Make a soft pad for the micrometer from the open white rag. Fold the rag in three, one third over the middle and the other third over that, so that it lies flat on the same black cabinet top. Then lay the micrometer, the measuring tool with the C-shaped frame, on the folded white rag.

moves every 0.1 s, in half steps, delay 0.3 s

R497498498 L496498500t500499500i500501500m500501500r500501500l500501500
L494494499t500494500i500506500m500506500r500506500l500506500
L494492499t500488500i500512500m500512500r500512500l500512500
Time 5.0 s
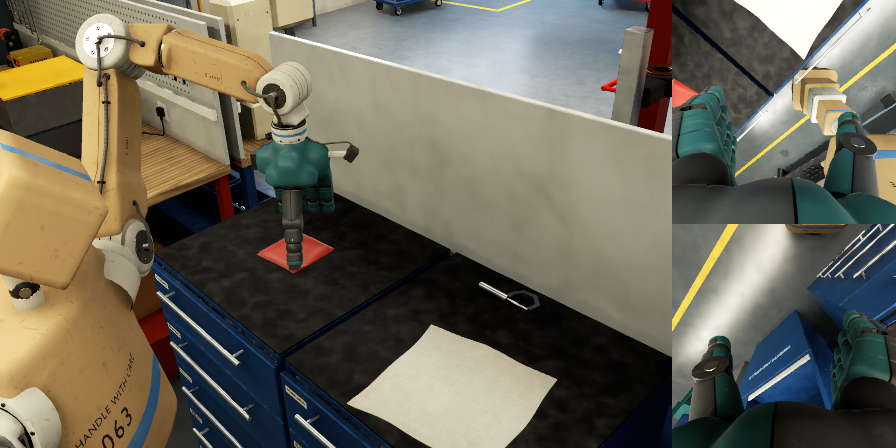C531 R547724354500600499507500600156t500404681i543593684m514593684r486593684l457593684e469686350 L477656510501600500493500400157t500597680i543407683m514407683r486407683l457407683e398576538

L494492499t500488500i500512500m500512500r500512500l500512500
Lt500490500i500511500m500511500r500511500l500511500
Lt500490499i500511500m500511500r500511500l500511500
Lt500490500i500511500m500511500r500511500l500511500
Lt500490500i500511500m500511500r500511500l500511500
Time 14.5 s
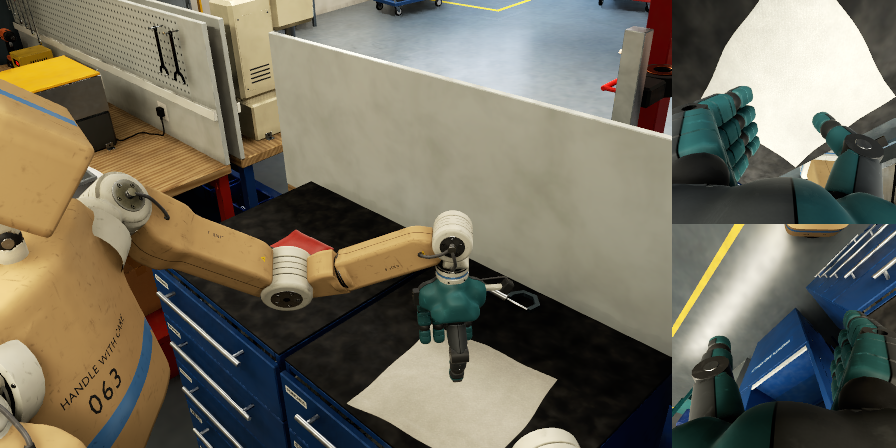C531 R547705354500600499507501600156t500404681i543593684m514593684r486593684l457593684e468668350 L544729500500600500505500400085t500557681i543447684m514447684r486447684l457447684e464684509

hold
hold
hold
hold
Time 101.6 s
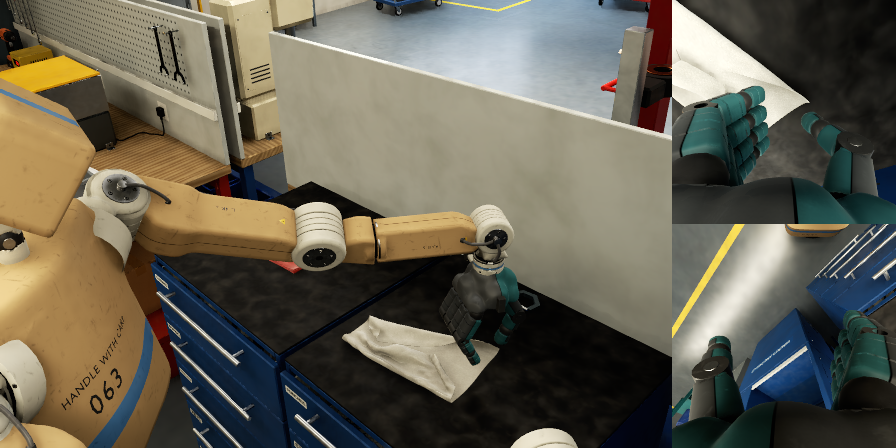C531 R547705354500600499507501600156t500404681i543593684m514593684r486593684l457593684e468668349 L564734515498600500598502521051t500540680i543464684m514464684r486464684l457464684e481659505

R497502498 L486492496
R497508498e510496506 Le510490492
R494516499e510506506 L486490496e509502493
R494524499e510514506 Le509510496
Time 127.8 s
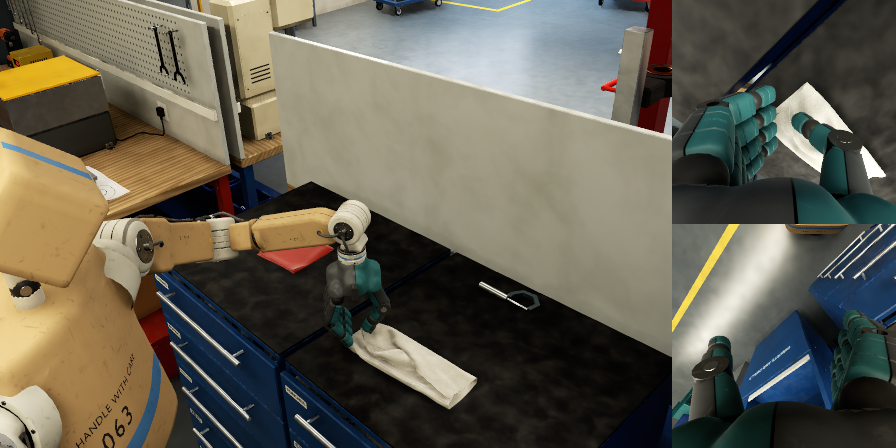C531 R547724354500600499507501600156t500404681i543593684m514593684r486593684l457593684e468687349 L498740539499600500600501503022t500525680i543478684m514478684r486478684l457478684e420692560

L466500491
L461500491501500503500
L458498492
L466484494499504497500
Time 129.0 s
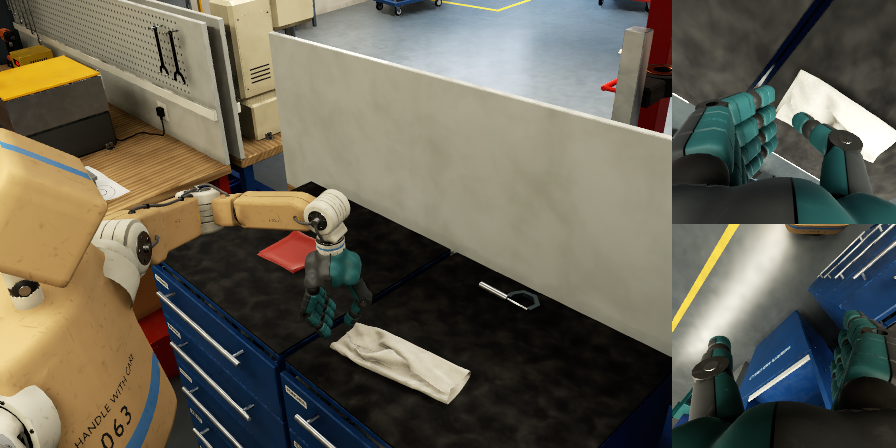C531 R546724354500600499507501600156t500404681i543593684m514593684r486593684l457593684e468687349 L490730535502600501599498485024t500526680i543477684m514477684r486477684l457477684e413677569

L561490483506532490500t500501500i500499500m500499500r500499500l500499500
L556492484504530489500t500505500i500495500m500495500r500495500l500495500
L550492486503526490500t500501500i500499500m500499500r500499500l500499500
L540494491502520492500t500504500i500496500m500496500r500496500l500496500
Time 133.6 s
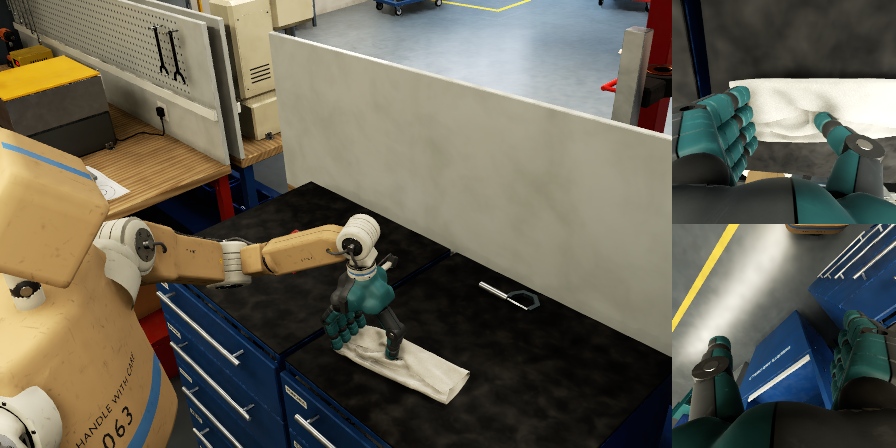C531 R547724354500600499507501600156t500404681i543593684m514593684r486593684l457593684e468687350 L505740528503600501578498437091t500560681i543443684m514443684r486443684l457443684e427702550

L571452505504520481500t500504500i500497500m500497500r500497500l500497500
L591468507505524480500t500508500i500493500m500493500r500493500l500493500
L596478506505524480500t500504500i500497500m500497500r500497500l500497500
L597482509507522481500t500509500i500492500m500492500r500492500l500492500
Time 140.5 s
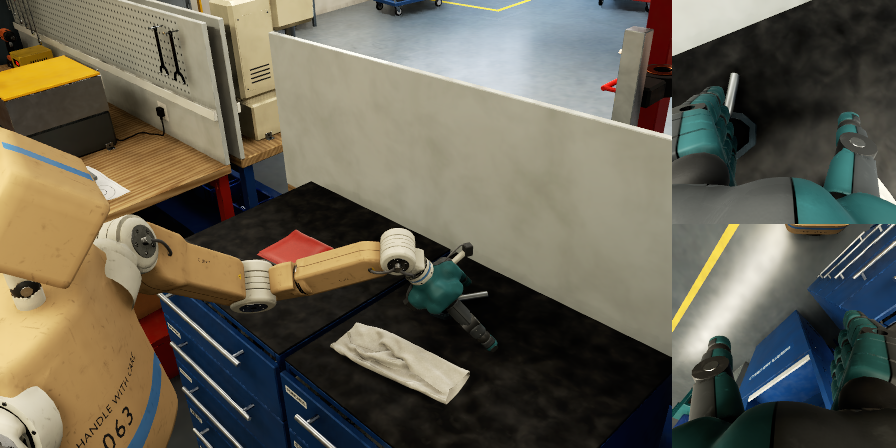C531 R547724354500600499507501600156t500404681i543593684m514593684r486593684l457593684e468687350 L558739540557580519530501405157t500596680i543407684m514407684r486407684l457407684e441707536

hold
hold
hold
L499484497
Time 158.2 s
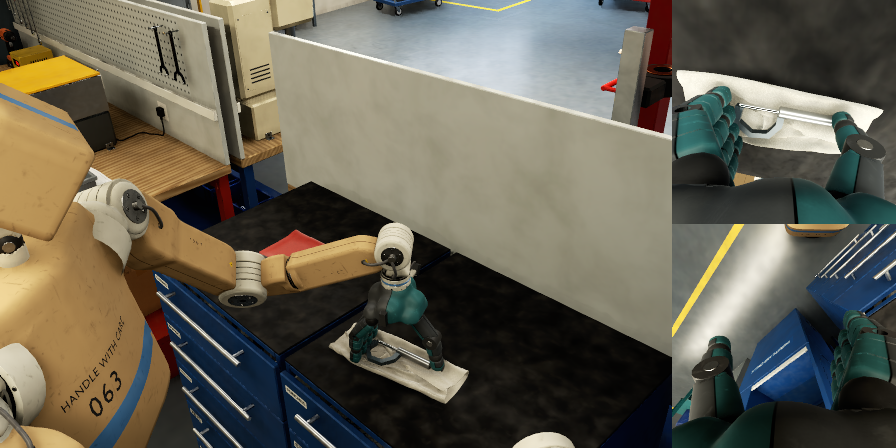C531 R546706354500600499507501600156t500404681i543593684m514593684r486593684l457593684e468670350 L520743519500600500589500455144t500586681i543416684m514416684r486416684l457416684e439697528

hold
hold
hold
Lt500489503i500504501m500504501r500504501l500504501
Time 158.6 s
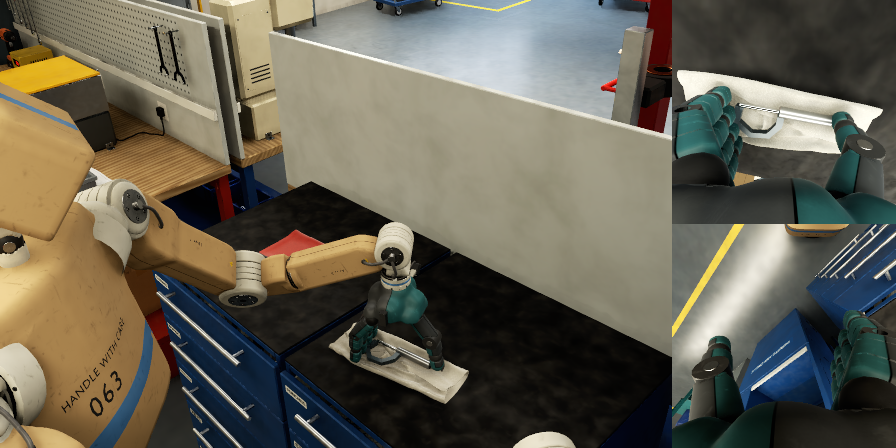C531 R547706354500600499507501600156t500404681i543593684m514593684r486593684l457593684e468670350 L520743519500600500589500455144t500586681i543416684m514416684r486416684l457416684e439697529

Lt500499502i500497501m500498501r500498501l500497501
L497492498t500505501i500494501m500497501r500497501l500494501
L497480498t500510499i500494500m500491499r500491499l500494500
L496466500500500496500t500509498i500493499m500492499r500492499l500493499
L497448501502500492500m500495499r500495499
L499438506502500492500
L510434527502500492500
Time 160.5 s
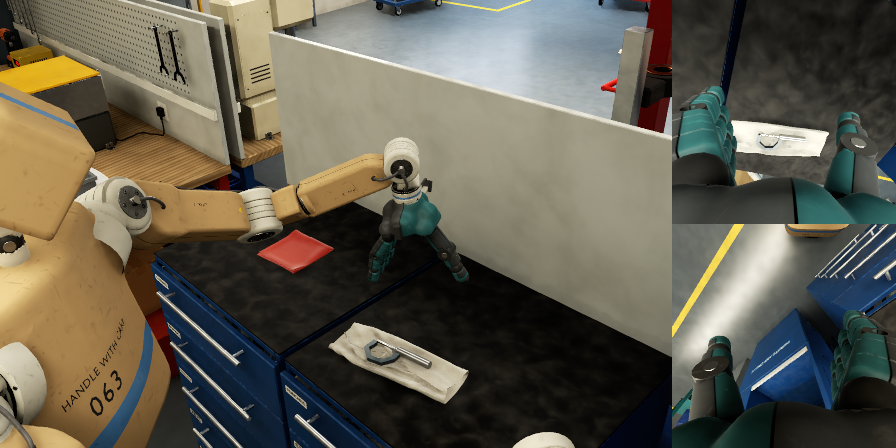C531 R547706354500600499507501600156t500404681i543593684m514593684r486593684l457593684e468670349 L534710552512599503589490455157t500596680i543407683m514407683r486407683l457407683e447670549

hold
hold
hold
hold
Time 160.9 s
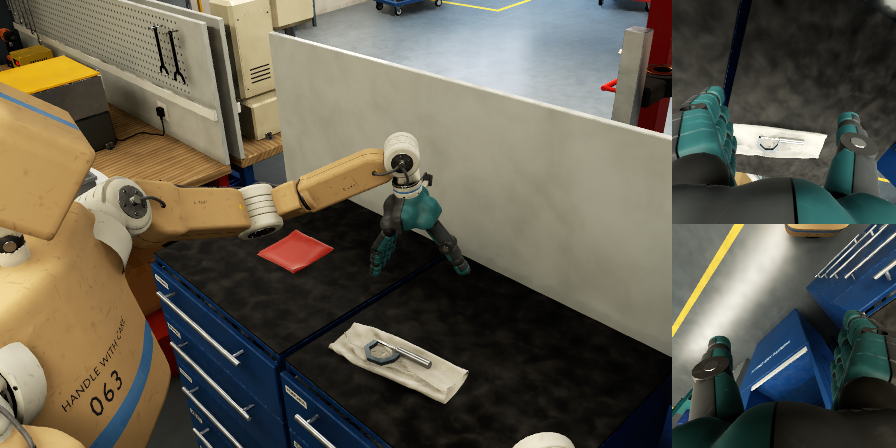C531 R547706354500600499507501600156t500404681i543593684m514593684r486593684l457593684e468670349 L535709554513599503589490455157t500596680i543407683m514407683r486407683l457407683e447669550

hold
hold
hold
hold
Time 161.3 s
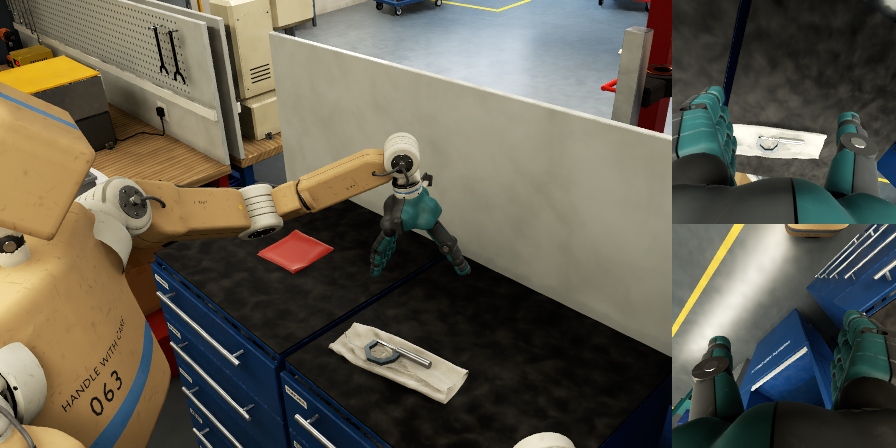C531 R547706354500600499507501600156t500404681i543593684m514593684r486593684l457593684e468670349 L535709553513599504589490455157t500596680i543407683m514407683r486407683l457407683e447669550

hold
hold
hold
hold
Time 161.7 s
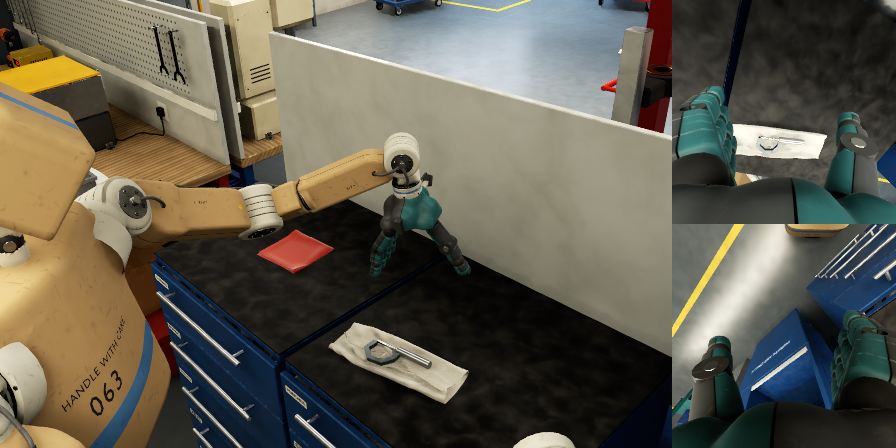C531 R547706354500600499507501600156t500404681i543593684m514593684r486593684l457593684e468670349 L535709553513599504589490455157t500596680i543407683m514407683r486407683l457407683e447669550

done
